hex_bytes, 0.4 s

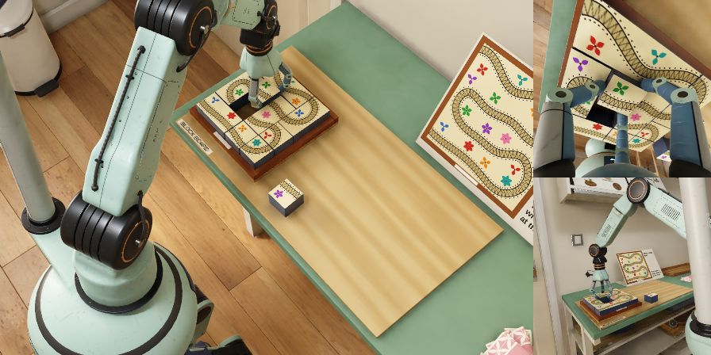R -92 1272 1037, 1 100 0, 62 0 -78, 58, tips 0 -34 146, 33 20 146, -33 20 146. Base. Camera 1345, -6 85 53, 100 7 0

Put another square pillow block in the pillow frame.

8008008008008008009A48007A481590084484170484A842800800800
